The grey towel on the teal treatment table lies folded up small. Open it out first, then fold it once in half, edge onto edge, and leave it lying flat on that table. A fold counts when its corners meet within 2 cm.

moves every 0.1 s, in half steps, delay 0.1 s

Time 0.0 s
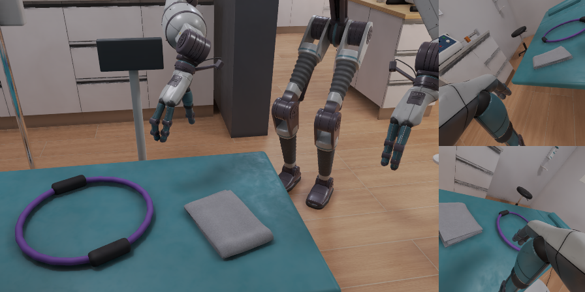C529 R469628511500600500442500419119t521486652i530630654m506630655e463553645 L619621467500600500558501581119t521513652i530370654m506370654e708588573

hold
R511494513500498500500t500503501i500497501m500496500 L485500501500496500500t500497501i500503501m500504500
R527486532500496500500t500507501i500493501m500493500 L460502500498490501500t500493501i500507501m500507500
R542478550500494500500t500510501i500490501m500490500 L433502499496484500500t500490501i500510501m500510500
R553474563500490500500t500510500i500490500m500490500e482490554 L411500499493478499500t500490500i500510500m500510500
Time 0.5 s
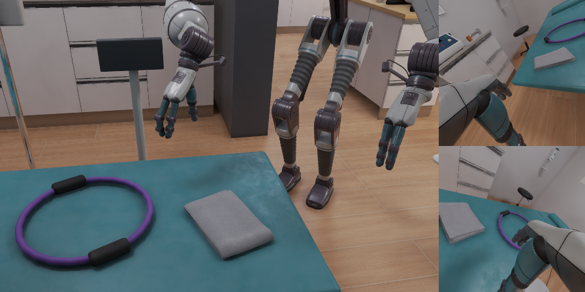C529 R473626516499600500443500418112t521492653i530623655m506625654e462553648 L613622467499600499554501584112t522508653i530377655m506375654e705590573

R556472573500490500500t500510500i500491500m500489500e478484560 L400502500493474499500t500490500i500509500m500511500
R549468578501490497500t500510500i500490500m500489500e480482563 L395502500493474499500t500490500i500510500m500511500
R540466583501490497500t500511500i500490500m500489500e479476570 L393502499493474499500t500494501i500503500m500502500
R530466588502488499500t500505500i500491500m500495500 L393500499493474499500t500481500i500511500m500505500
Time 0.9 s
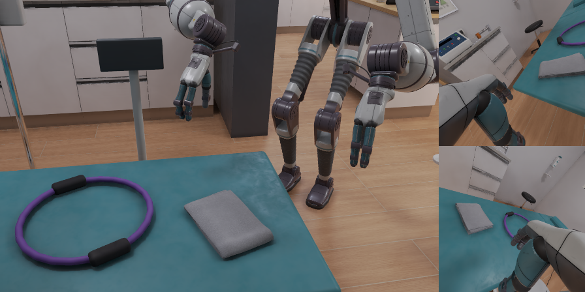C529 R485620532499600499450499414085t522505653i530610655m506611654e458551661 L592622467500600495537505593086t522495653i530389655m506389654e684599572

R519468593504488498500t500504500i500497500m500495500 L394502501493474499500t500498500i500501500m500503500
R510468593503490496500t500499500i500501500m500499500 L394502501493474499500t500499500i500501500m500503500
R503466592501490497500t500509500i500496500m500496500e480450587 L393502499491474500500t500507500e390508498
R502466595502490499500t500501500i500499500m500498500e483444588 L393502499491474500500e411494477
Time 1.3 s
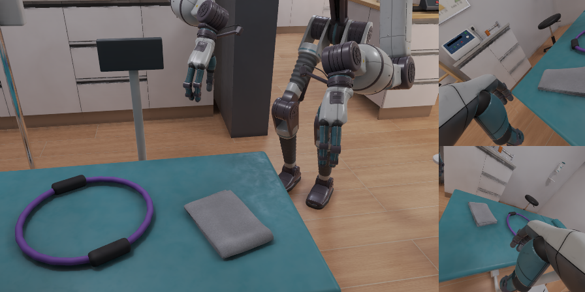C529 R488612551500600499456499410076t522509653i530606655m506605655e454544679 L569622466501600491518509598077t521489654i530392655m506392654e658605573

R501466593502490499500t500502500m500499500e489444588 L395502500493474499500t500502499e429482455
R501470589502490499500i500500499e495444585 L395502500493474499500e438470437
R500474573501492497500 L394504498493474499500e440462427
R500480554 L396502497494474501500e432454424
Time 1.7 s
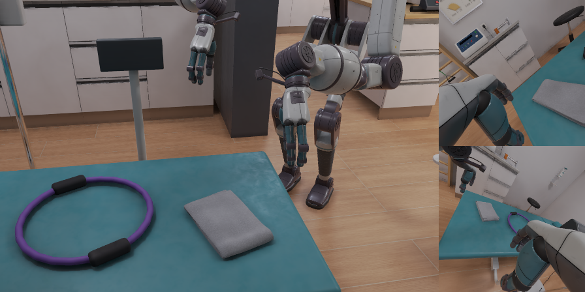C529 R488605571499600499463499407070t522512653i530603654m506604655e452532698 L546623466504599486498514599080t521492653i530392655m506392654e641601564

R498490532502498499500 L396504497494474501500e423448429
R500496513502498499500i500500501 L396502497494476501500e404450449
L396502497494476501500e384458481
L395502500494474501500e369458502
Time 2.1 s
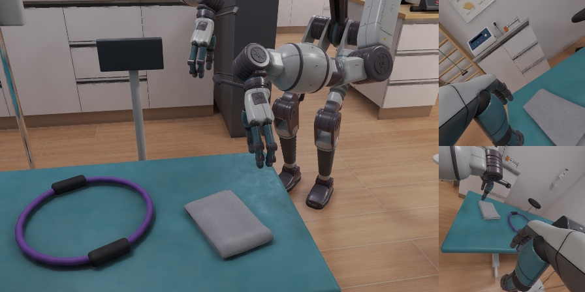C529 R489603577500600500465500406070t522513653i530603655m506604655e452526706 L524624465507598482479519596080t521492653i530392655m506392654e623591550

R498500501 L394500501494474501500e366448508
L394502501494476501500e369428497
L407502501496480500500e389416483
L428500499496484502500e410418480
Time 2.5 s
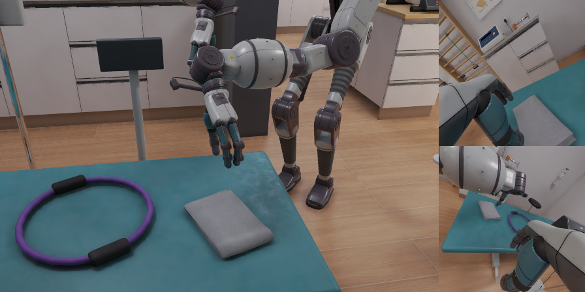C529 R489603577500600500465500406070t522513653i530603655m506604655e452526706 L501624465510597479461523589080t521492653i530392655m506392654e594578549

L457500499498488501500e443442488
L480498501e475474494
Rm500499500 L496500502501500502500e499498498
L500498500
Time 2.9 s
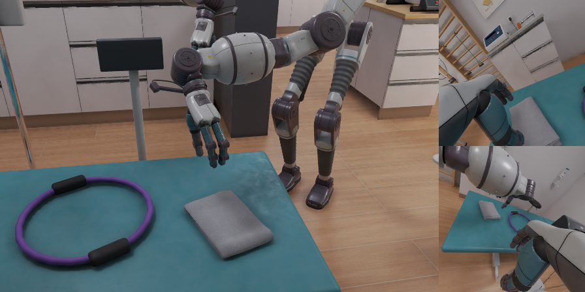C529 R489603577500600500465500406070t522513653i530603655m506604655e452526706 L493624465512597479455524586080t521492653i530392655m506392654e580566547

hold
R500508500e504516503 L501508502e499512507
R501520502502500499500e511544508 L501522502e495530518
R501536502e515570513 L502540504e494550523
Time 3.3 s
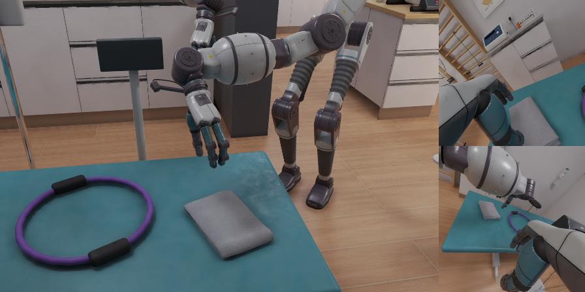C529 R489604577500600500465500406070t522513653i530603655m506603655e452527706 L494625465511597479455524586080t521492653i530392655m506392654e581566547

R501546502e517580512 L501548502e493558521
R500554500e520584513 L501556502499500498500e491558522
R500548500e516574510 L498548501e491554518
R500544500e512568507 L498542501e494552514
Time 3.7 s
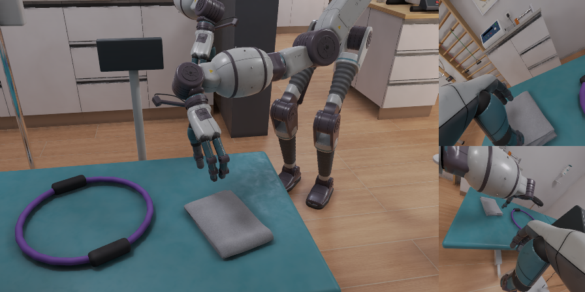C529 R489615577501600501465501406070t522513653i530603655m506603655e456544709 L494637465511597480455523586080t521492653i530392655m506392654e579578552

R499540498e512566507 L499540498e496550511
R500542500e514566506 L500542500e495550513
R500540500e514564506 L499538498e495550513
R499538498e514566506 L497536499e495550513
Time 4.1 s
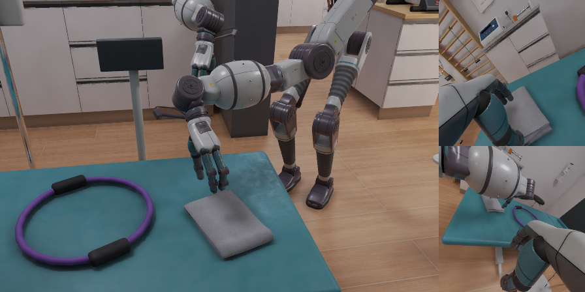C529 R489624577501600501465501406070t522513653i530603655m506603655e459558711 L494646465511597480455523586080t521492653i530392655m506392654e578589555

R499536498e516570506 L499534498e495552513
R499528498e516568506 L499526498498500501500e495552513
R499514498498500501500e519554506 Le494534516
Re515530504
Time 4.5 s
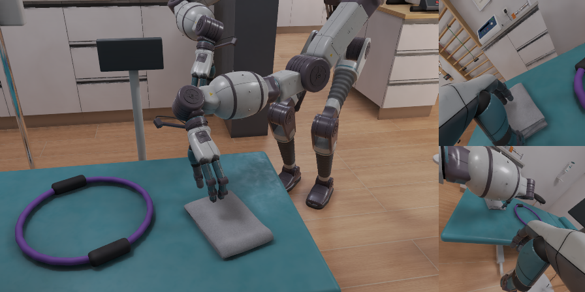C529 R489631577501600500465501406070t522513653i530603655m506603655e462573712 L494652465511597479455524586080t521492653i530392655m506392654e576600557

hold
hold
R500502500
hold
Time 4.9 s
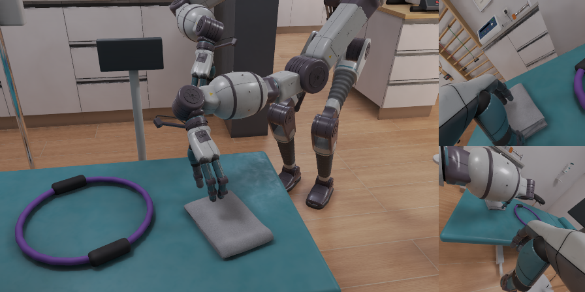C529 R489630577500600500465500406070t522513653i530603655m506603655e464576713 L493652465511597479455524586080t521492653i530392655m506392654e576601559

L513506489504500503500
L533514473512500507500e537506466
L550524460518500509500e555506444
L554526456520500510500e561504439
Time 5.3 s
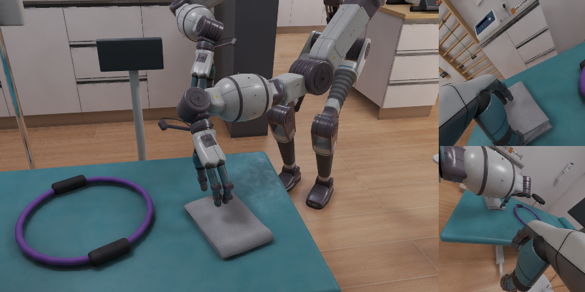C529 R488630577500600500465500406070t522513653i530603655m506603655e464576712 L498654461508598484454518587080t521492653i530392655m506392654e579602556

L546528466518500509500e554502447
L532526475512500507500e540498458
L518530487509500505500e522498476
L510534493e506500490
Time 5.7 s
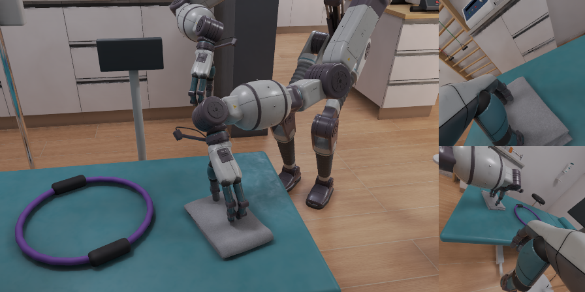C529 R489630577500600500465500406070t522513653i530603655m506603655e464576713 L506660455503600495454506588080t521492653i530392655m506392654e590602545

L504526498
L504520500
Lt500499501i500499499
Lt500498501
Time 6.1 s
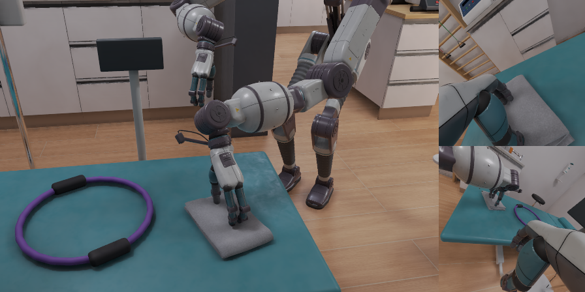C529 R489630577500600500465500406070t522513653i530603655m506603655e464576712 L506662455501600496454504589081t522493653i530393655m506392654e591602543

hold
L506520513499504498500
L510518531499510498500t499498501
L513518549499514498500
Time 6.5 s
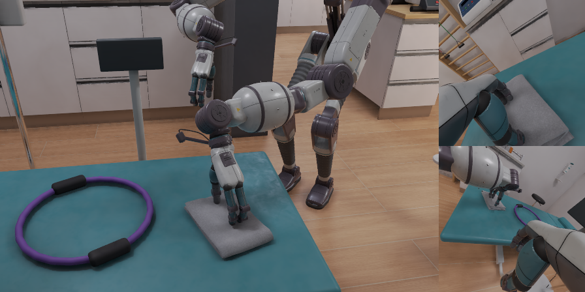C529 R489630577500600500465500406070t522513653i530603655m506603655e464576713 L506661456501600496456504590079t525490654i530391654m506390654e592603544

L515516562499518498500i500501501
L515516566501522497500t493506500
L515516566500522496500t493509499
L515514566501520497500t493510498m499503500e553536523
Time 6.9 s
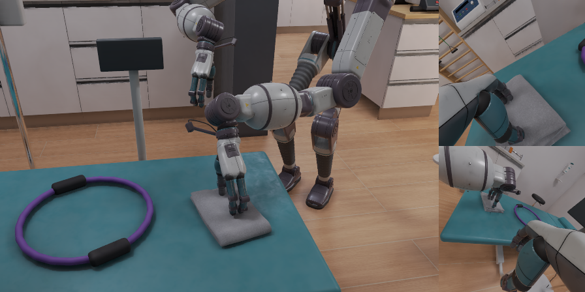C529 R489630577500600500465500406070t522513653i530603655m506603655e464576713 L509661468500600496468504595075t524485654i530390655m506390654e602612549

L515514566501520497500t493511498i500502500
L515512562501520497500t494511499
L512510561501520497500m500503500
L509510545501514497500t497509499i501502500
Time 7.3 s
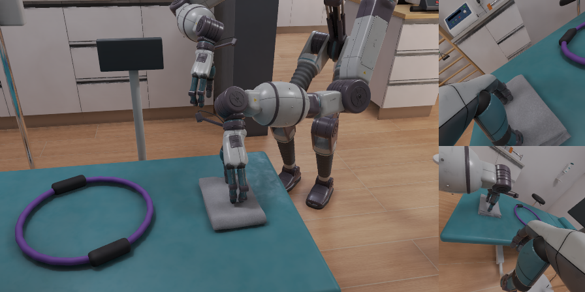C529 R489630577500600500465500406070t522513653i530603655m506603655e464576713 L512661480500600495482505598080t520491653i530392655m505391654e613619553

L504510522502508499500
L502510508
Lt499506500
Lt500506500
L509510513t500505500
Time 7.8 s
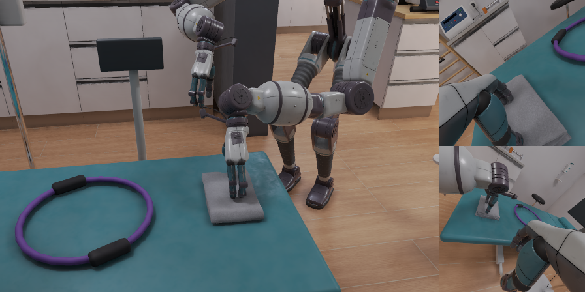C529 R489631577500600500465500406070t522513653i530603655m506603655e464576713 L512661484500600496487504599081t519494653i530393655m506392654e617621555

L518510527499498498500t500505500i500499500
L529508541t500505500
L538508550500498500500t499504500e541520525
L542510553500498500500e545522525
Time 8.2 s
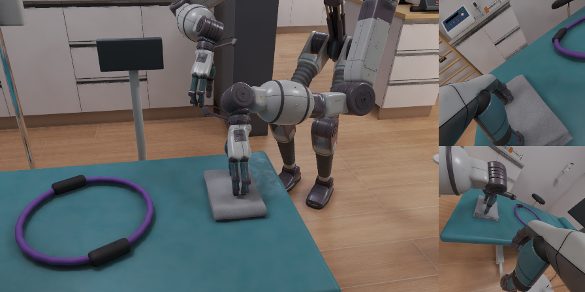C529 R489631577500600500465500406070t522513653i530603655m506603655e464576713 L516661489500600496486504599081t521494653i530392655m506392654e620624558

L542508553499498498500i499499500e543520528
L540504550501498497500e536518527
L534496541501498497500e528514522
L519486531499498498500t498503500e513508514
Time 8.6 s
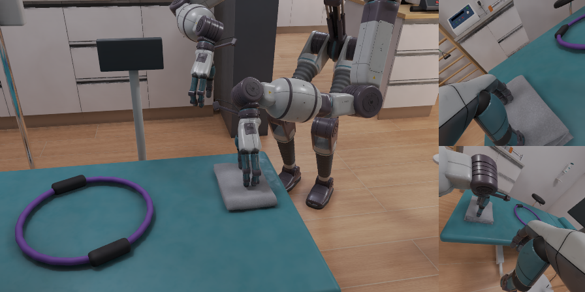C529 R489630577500600500465500406070t522513653i530603655m506603655e464576713 L524661499500600496484504599081t522494653i530392655m506393654e629628563

L502474523496498497500t499498500i500502500m500501500e498502505
L484472530489500496500t501492500i500504500m500502500e483500506
L469480546482500495500t501486500i500508500m500504500e476502514
L462490554478500495500t501500500i500498500m500498500e471502519
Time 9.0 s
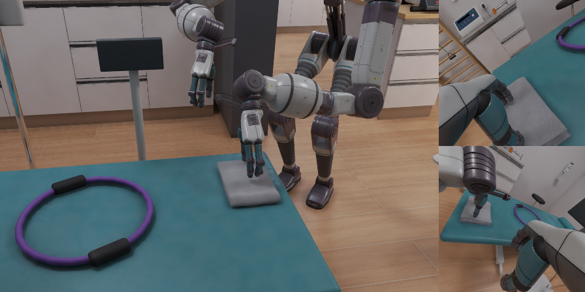C529 R489631577500600500465500406070t522513653i530603655m506603655e464576713 L525656506501600492483508598079t521492653i529394655m506394654e630629566

L464494553478500495500t500505500e471502519
L474496537483500497500
L490498516
hold
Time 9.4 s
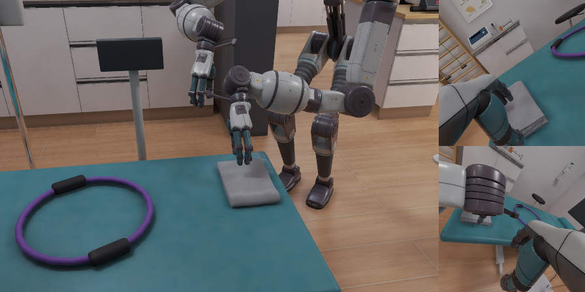C529 R489631577500600500465500406070t522513653i530603655m506603655e464576712 L518654515504597477484524596079t521492654i529392655m506392654e625629569

hold
R500500500 L498504501
L495516498500498500500
L494530496
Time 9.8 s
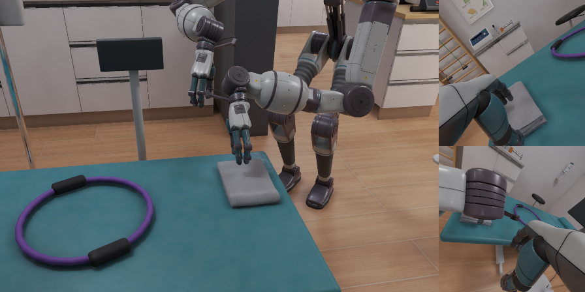C529 R489631577500600500465500406070t522513653i530603655m506603655e464576713 L517655516504597476483524596080t521492654i529392655m506392654e624629570

L496534497500498500500
L497530499
L500524500
L500520500500500500500
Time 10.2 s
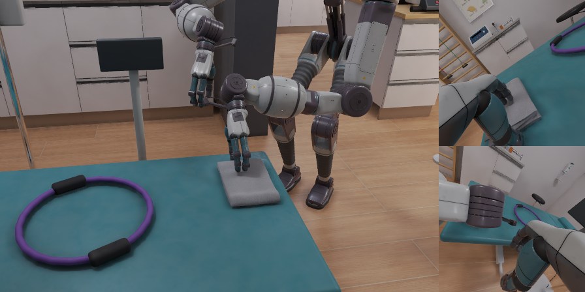C529 R489630577500600500465500406070t522513653i530603655m506603655e464576713 L516661515504597476482524595080t521492653i529392655m506392654e623630572

L502520499
hold
hold
hold
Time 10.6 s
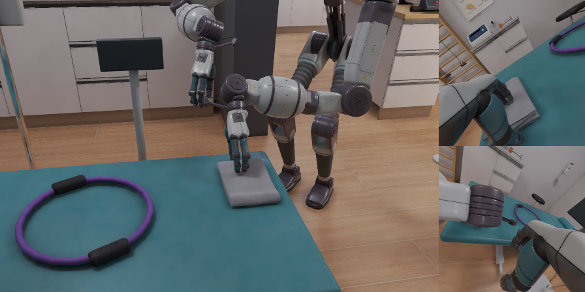C529 R489630577500600500465500406070t522513653i530603655m506603655e464576713 L516662516503597478482522596079t520491653i529392655m506392654e623630572

L504500494509500500500t501499500i500501500m500502500e500496491
L505486488521500501500t501495500i500504500m500505500
L502486486519500502500m500505500
L502496490514500502500t500496500i500505500m500505500
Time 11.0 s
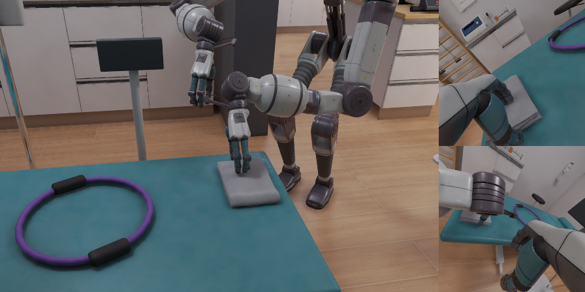C529 R488631577500600500465500406070t522513653i530603655m506603655e464576713 L517660514502599488482512598073t521488653i529394655m506395654e623629571

L503502492510500502500t500496500i500505500m500505500
L502504490510500502500i500505500m500505500
L503504492t500496500i500505500m500505500
L501502493t500496500i500505500m500505500
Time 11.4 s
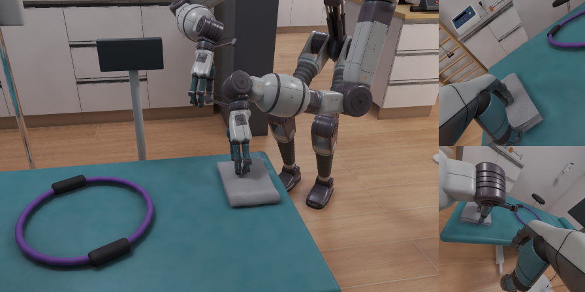C529 R489631577500600500465500406070t522513653i530603655m506603655e464576713 L517661513501600496482504598063t522484653i529400655m506401655e622629570

L502502495t500496500i500505500m500505500
L502502495t500496500i500505500m500505500
L502502495t500496500i500505500m500505500
L500502496t500496500i500505500m500505500
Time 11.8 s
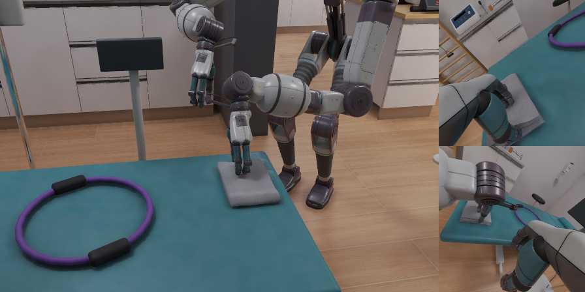C529 R489631577500600500465500406070t522513653i530603655m506603655e464576713 L517661511501600496482504598054t522480653i529405655m506406655e623629570

L500502496498498501500t500496500i500506500m500505500
L502502495t500496500i500506500m500505500
L502502495500500500500t500496500i500506500m500505500
L501502493t500495500i500506500m500505500
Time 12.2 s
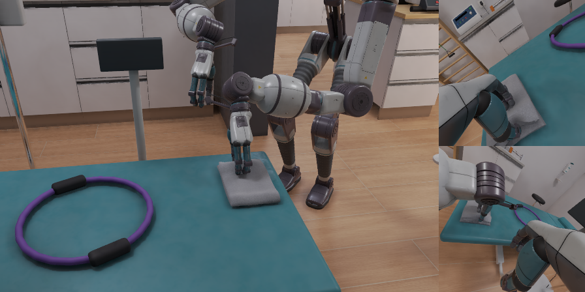C529 R489631577500600500465500406070t522513653i530603655m506603655e464576713 L518661510501600495481505598044t522476653i529411655m506412655e623629569

L501502493t500495500i500507500m500505500
L502500495499500498500t500495500i501507500m500506500
L500500496t500495500i501507500m500506500
L500500496500500500500t500495500i500508500m500506500
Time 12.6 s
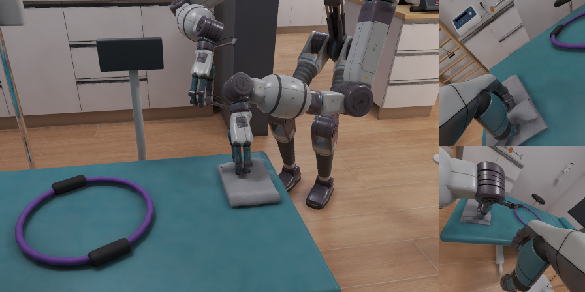C529 R489630577500600500465500406070t522513653i530603655m506603655e464576713 L518661509502600495481506598032t522470654i530418655m506418655e623628569

L502500495501500502500t500494499i500508499m500506499
L501500493t500494500i500509499m500506500
L501500493i500508499m500506500
L501498493502500499500t500495500i500507499m500505500
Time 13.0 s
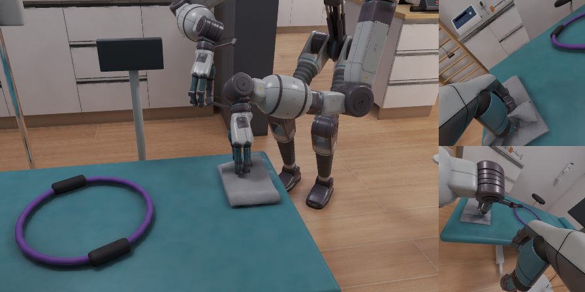C529 R489630577500600500465500406070t522513653i530603655m506603655e464576713 L518660507501600495481505598019t522465654i530426655m506425655e623628568

L502498495503500501500t500493499i500507499m500506499
L502500495t500492499i500507499m500506499
L502500495t500497499i500507499m500506499
Li500502499m500506499
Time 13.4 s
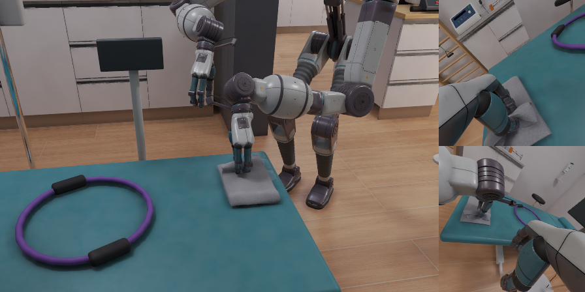C529 R489630577500600500465500406070t522513653i530603655m506603655e464576713 L518660506501600496481504598013t522463654i530430655m506430655e623628568

L499500498m500506499
Lm500506499
Lm500506499
Lt500492499i499504499m500502499
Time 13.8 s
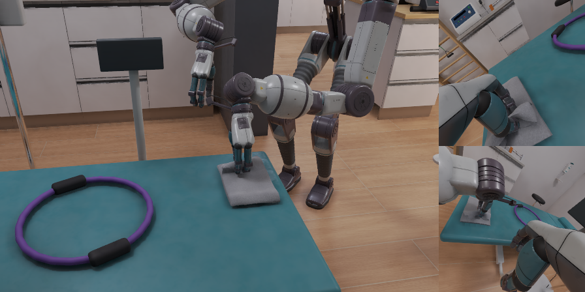C529 R489631577500600500465500406070t522513653i530603655m506603655e464576713 L518660506501600496481504598012t522465654i530430655m506435655e623628567

Lt501483496i499510497m501504497
Lt502476493i499515495m501507496
Lt502475492i500515494m501509496
hold
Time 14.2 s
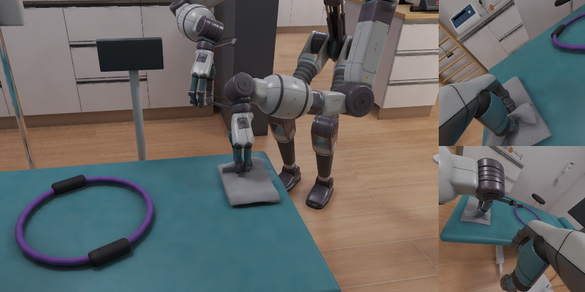C529 R489631577500600500465500406070t522513653i530603655m506603655e464576713 L518660506501600496481504598007t521461653i529433655m506435655e623628567

L502486495e500496487
L503460483
L504442471
L504436471502500499500i498514495
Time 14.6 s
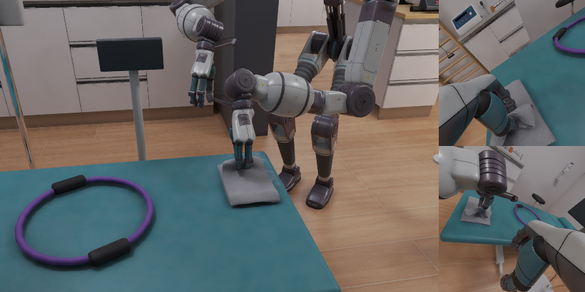C529 R489631577500600500465500406070t522513653i530603655m506603655e464576713 L519654503500600496481504598006t521461653i531434654m506435655e623627565

L505452478
L501474488
Lt503477493i500514494m500509495
hold
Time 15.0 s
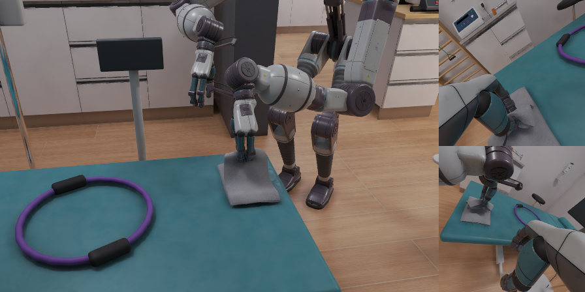C529 R489631577500600500465500406070t522513653i530603655m506603655e464576713 L519646500501600497481503598006t521461653i529434655m506435655e621625561

Lt503476493
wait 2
L502498495m501510496
L507478468i499515494
L511456441503500501500e499478456
L513442422m501510495
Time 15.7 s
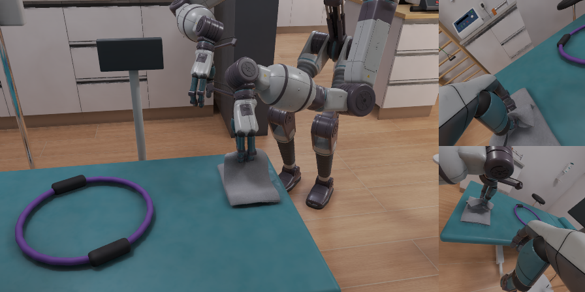C529 R489631577500600500465500406070t522513653i530603655m506603655e464576713 L520644497501600497482504598006t521460653i530434655m505435656e620624559

L516440414503500501500
L517444412503500501500t503476492
L519454406503500501500
L520472399505500502500
